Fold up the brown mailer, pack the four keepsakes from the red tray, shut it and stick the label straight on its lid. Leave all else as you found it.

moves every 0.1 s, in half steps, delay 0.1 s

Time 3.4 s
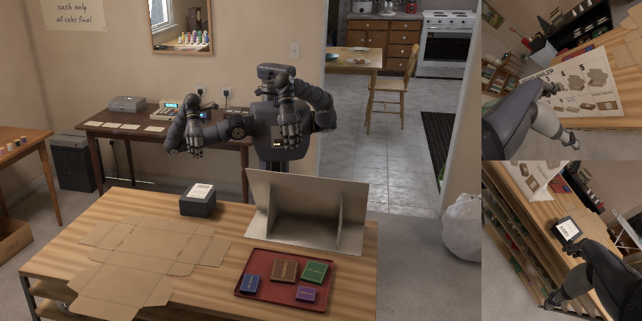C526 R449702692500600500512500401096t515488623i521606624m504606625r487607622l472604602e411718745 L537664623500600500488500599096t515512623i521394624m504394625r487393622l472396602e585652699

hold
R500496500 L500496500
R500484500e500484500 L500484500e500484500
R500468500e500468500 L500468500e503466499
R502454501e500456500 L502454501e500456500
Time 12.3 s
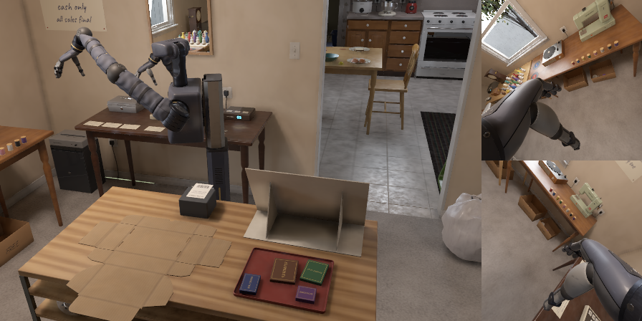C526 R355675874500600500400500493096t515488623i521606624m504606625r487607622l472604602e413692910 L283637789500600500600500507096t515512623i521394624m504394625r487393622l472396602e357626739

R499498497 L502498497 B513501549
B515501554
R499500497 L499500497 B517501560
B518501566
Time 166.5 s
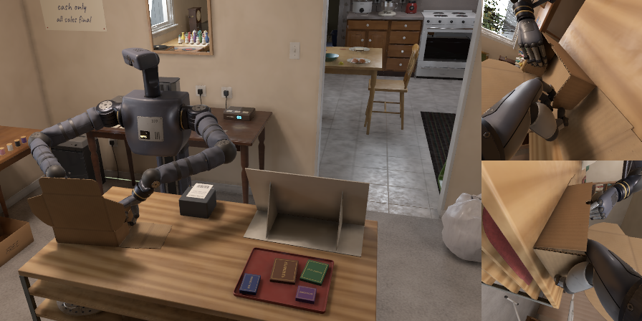C526 R329733596484568428597496475024t513533624i521573625m504572625r488569622l473571609e269691700 L386733588492594467598500479000t518459605i519445607m506455562r490457556l478458551e479680637

R492528497t502491500m500499500l500501500
Rt501497500i500502500m500497500
Ri500500501m500496500
Ri500497500
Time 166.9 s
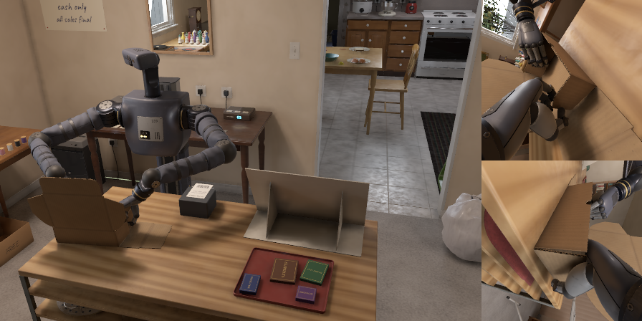C526 R329734596484569429597496475037t515523624i521578625m504573625r488571622l473573609e269691699 L386733588493594467598500479000t518459605i519445607m506454562r490457556l478458551e479680637

Ri500494500
Ri500493500m501497500
Lt502486491i503514491
Lt500494497i501506497
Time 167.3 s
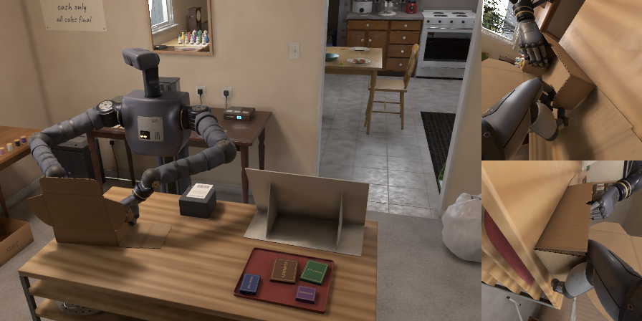C526 R329734596484569429597496475033t515523624i521572626m504570626r488571622l473573609e269691699 L386733588493594467598500479000t518459605i519445607m506454562r490457556l478458551e479680637

Ri499497500 Lt500501500i500499500
Lt500502500i500498500
Rm500500499 Lt500503500i499497500
Ri500498499 Lt500504500i499496500
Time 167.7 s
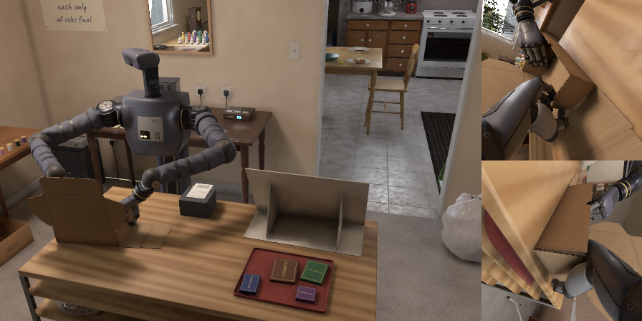C526 R329734596484569429597497475031t515523624i521570626m505570626r488571622l473573609e269691699 L386733588493594467598500479000t518461605i519444607m506455562r490457556l478458551e479680637

Lt500511501i499490500m500501505r500502503l500501503
Ri500498499m499501500 Lt499515500i498484501r500503504
Lt498514501m500501510r500502506l501502506
Ri500497499 Lt499509500l501501503
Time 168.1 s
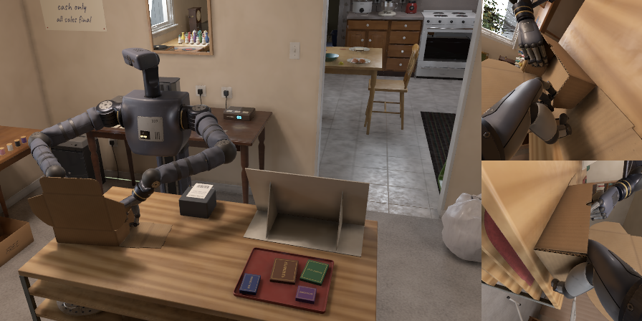C526 R329734596484569430597497475032t515523624i521570625m504570625r488571622l473573609e269691699 L386733588493594467598500479016t517474606i517430608m506456566r490460560l478459554e479680637

Lm500500507l500500503
Ri500497500m500500501 Lt500502500m499499508r500500502l500500502
Lm499499508r500500502
L499506497r500500502
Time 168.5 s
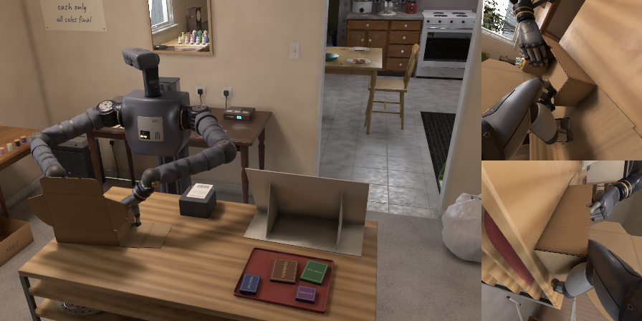C526 R329734596484569429597497475032t515523624i521570625m504571625r488571622l473573609e269691699 L386732588492594467598500479024t517480606i516426608m506456575r490460564l478460558e479680637

L499506497r500500502l501500501
L499502483501496498500m500500503
L496496466501494498500m500500503
Ri501499500 L494490455500492500500m501500500l500501501
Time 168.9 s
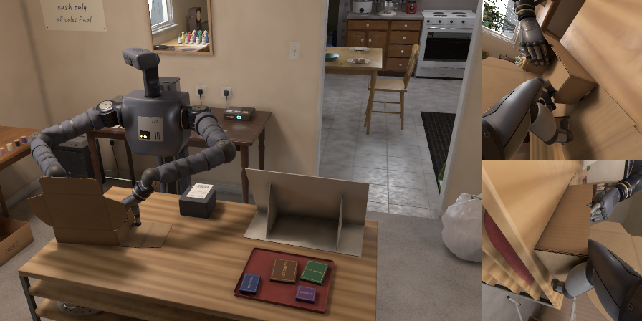C526 R329734596484569429597497475031t515523624i521569625m504571626r488571622l473573609e269691699 L387732586493594467598500481024t516480606i516426608m506456580r490460566l479460559e479680637

L494490455500492500500m501501498
L497494469m500501494
L496498485m500500495
R492526497
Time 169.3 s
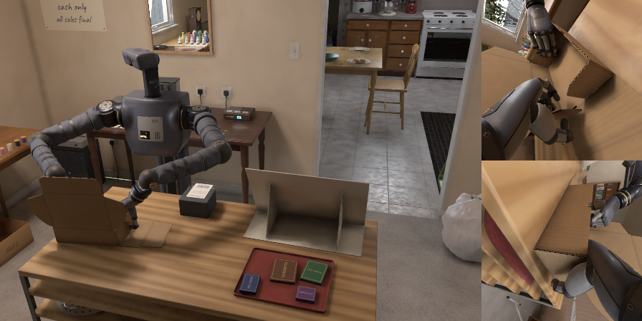C526 R329734596484569429597497475031t515523624i522569626m504571626r488571622l473573609e269691699 L386730579495594467599500484024t516480606i516426608m506457576r490460566l479461560e475680635

Ri499499499 Lm500500499
hold
hold
Ri500499500 L498504496
L497506493
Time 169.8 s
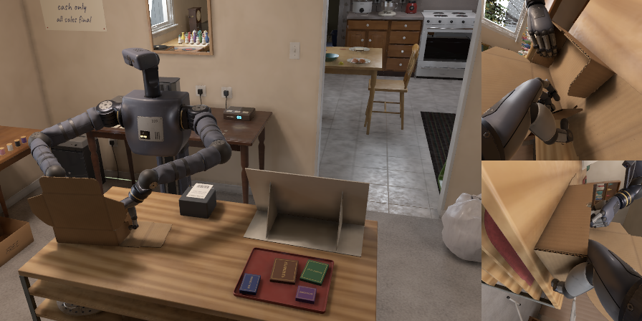C526 R329734596484569429597496475031t515523624i521570625m504571626r488571622l473573609e269691699 L386730579495594467599500484024t516480606i516426608m506456574r490460566l479461560e474680635

hold
L496504495
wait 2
Lt500496500i500505500
hold
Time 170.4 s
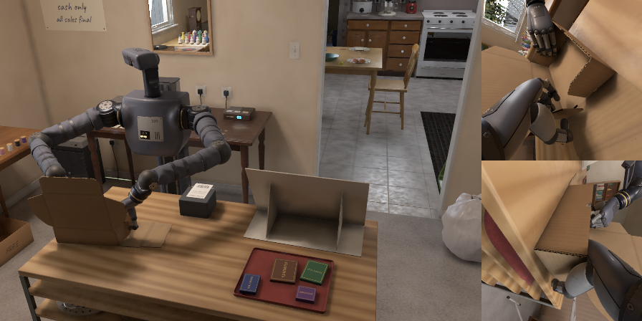C526 R329734596484569429597497475032t515523624i521570625m504571626r488571622l473573609e269691699 L386730578495594467599500484024t516480606i516426608m506457574r490460566l479461560e474680635

Li501505500
Lt501497500i501505500
Li501505500
Lt500498500i500505500
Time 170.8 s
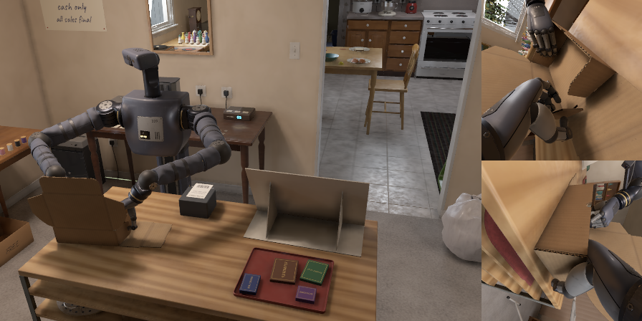C526 R329734596484569429597497475032t515523624i521570625m504571626r488571622l473573609e269691699 L386730578495594467599500484016t517476606i517432608m506457574r490460566l479461560e474680635

Ri500498500 Lt500497500i500505500
Lt500496500i500505500
Lt501496500i501505500
Ri500499500 Lt501496500i501505500
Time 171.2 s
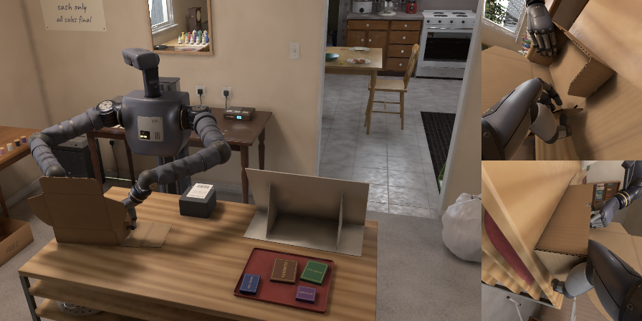C526 R329734596484569429597497475031t515523624i521570625m504571626r488571622l473573609e269691699 L386730578495594467599500484009t517472606i518439608m506457574r490460566l479461560e474680635

Lt500496500i501505500
Lt500502500i501505500
Li501505500
Lt500497498i500502498m500500499
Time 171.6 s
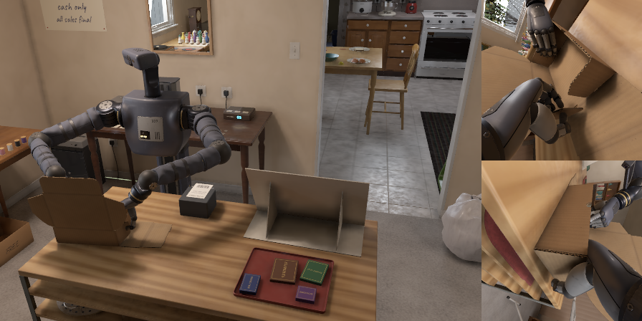C526 R329734596484569429597497475031t515523624i521570625m504571626r488571622l473573609e269691699 L386730578495594467599500484004t518470607i519445608m506456575r490460566l479461560e474680635

Lt501489496i501506495m500500497r500500498l500499498
Lt501482492i502512491r500500497l501500497
Lt502481490i503513491m500500497r500500497l501500497
Li502510493m500500497r500500497l501500497
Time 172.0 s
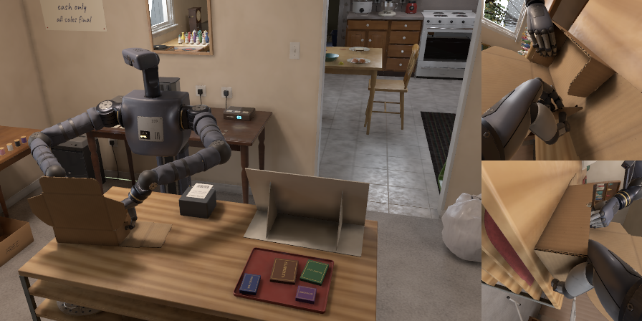C526 R329734596484569429597497475031t515523624i521570625m504571626r488571622l473573609e269691699 L386730578495594467599500484000t518466606i520451604m506455573r490460564l479461558e474680635

L498502496t503481489i503513492m500500497r500500497
Lm500500497r500500497l500500498
Li503514491m500500497r500500497l500500498
Lm500500497l500499498
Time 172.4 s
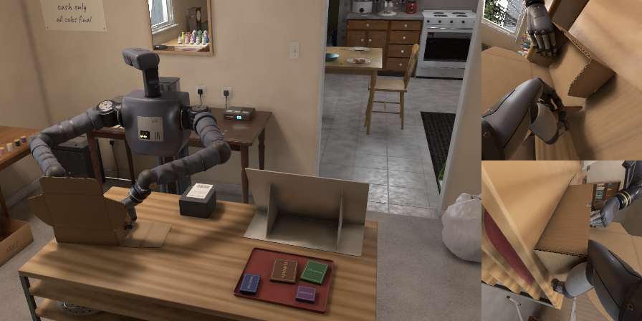C526 R329734596484569429597497475031t515523624i521570625m504571626r488571622l473573609e269691699 L386730579495594467599500484000t517465606i520451605m506454571r490460561l479461555e474680635

Li503514490m500500497r500499498l500499498
hold
L498506499
L498510503m500500497r499499499l500499499
L497514505
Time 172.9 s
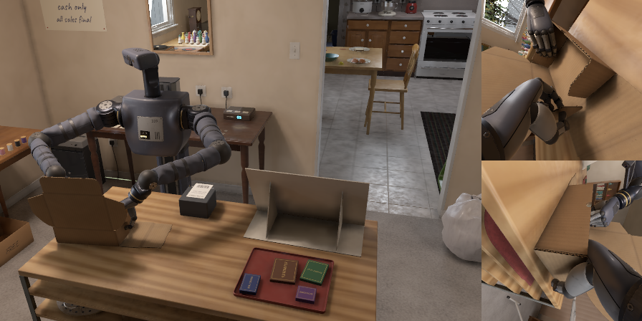C526 R329734596484569429597497475031t515523624i521570625m504571626r488571622l473573609e269691699 L386730579495594467599500484000t517465607i520451605m506453568r491459558l479460552e474680635

L497518505
L498522503t502481488r500499499l500499499
L499522502
L499520497
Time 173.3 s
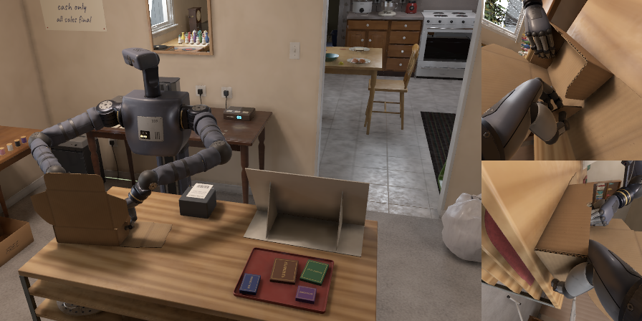C526 R329734596484569429597497475031t515523624i521570626m504571626r488571622l473573609e269691699 L385731580495594466599500484000t518465607i520451605m506451566r490458557l478458551e475681635

hold
hold
R493520496t500504501m500494500r500494500l500495500
R493516496
R495514497t500504500m500497499r500494500l500495500
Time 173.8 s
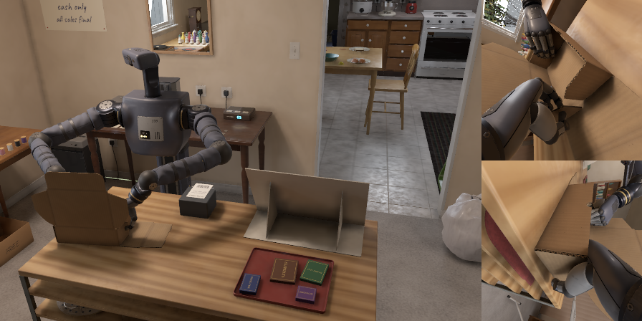C526 R329734596484569430597497474028t515525625i521570626m504568626r488567622l473570609e269691699 L385732580495594466599500484000t517465607i520451605m506451566r490458556l478458551e475681635

R496510495t500506500m501500499l500495500
R495508497r500500499l500495500
R495506497t500505500l500494500
Rt500505500m500499500l500494500
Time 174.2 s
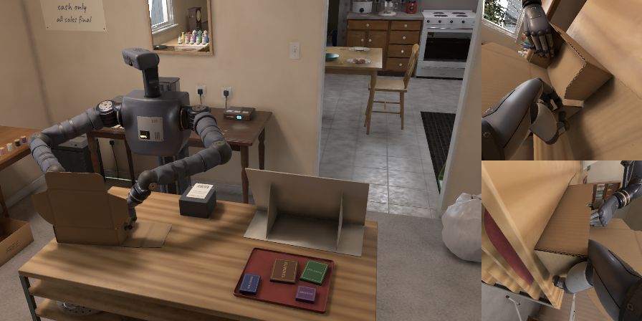C526 R329734596484568429597497475022t515531625i521569625m504568626r488566622l472563609e269691699 L385732580495594466599500484000t517465607i520451605m506451565r490458556l478458551e475681635

R495508497t500505500l500494500
Rt500505498i500497499m500498499l500504500
Rt501518493i500490498m500494498r500499500
Rt503529486i499484495m500491496r500497499
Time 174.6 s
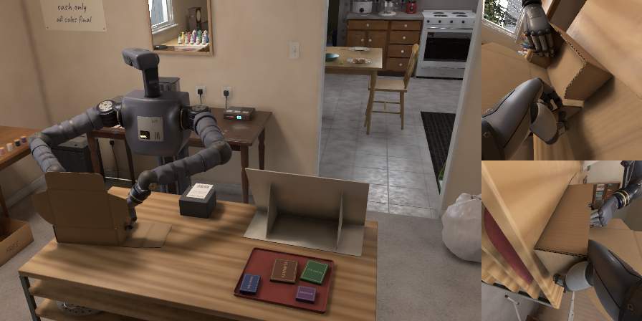C526 R328734596484568428597497475018t516535624i521568625m504567625r488566621l472562610e269691699 L385732580495594466599500484000t517465607i520451605m506451565r490458556l478458551e475681635

Rt504531484i499483494m500490496r500496499
Rt504531485i499484495l500499499
Rr500496499l500498499
hold
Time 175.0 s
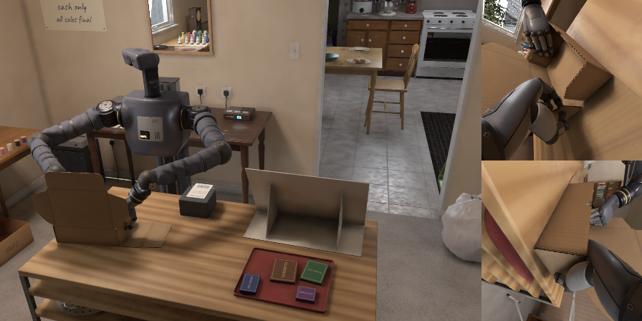C526 R328734596482568429596498474011t516538623i520564624m504565624r487564621l473564609e269691699 L385732580495594466599500484000t517465607i520451605m506451565r490458556l478458551e475681635

Rt503529485l500499500
Rm500493498
Rt502523490i500490497m500495498
Rt501508497i500497499m500498499r500499500
Rt500499500i500501500m500501500r500501500l500501500
Rt500498500i500502500m500502500r500502500l500503500
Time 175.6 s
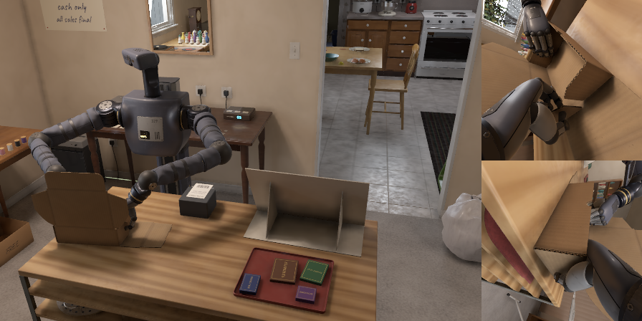C526 R328734596482568429596498474012t516537624i521564624m504564624r487564621l473563609e269691699 L385732580495594466599500484000t517465607i520451605m506451565r490458556l478458551e475681635

Rt500499500i500502500m500503500r500503500l500503500
Ri500502500m500501500r500501500
R497510498498496499500i500499500m500498500r500499500l500501500
R497508498509490497500i500497500m500497500r500498500
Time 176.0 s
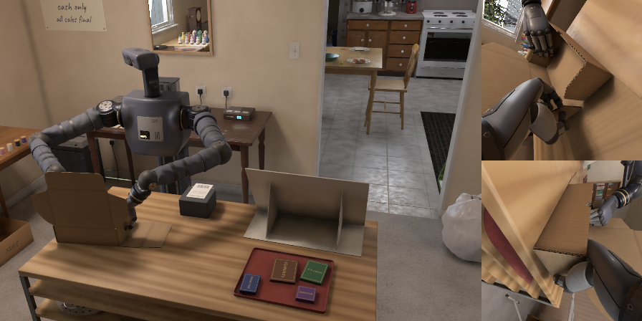C526 R328733596483568429597497475017t515535624i521566624m504567624r487566621l473566609e269691699 L385732580495594466599500484000t517465607i520451605m506451565r490458556l478458551e475681635

R495506497523484494500t500501499i500496500
R495502497529480493500
R498498499530478491500m500498499
R500498500530486491500i500496499
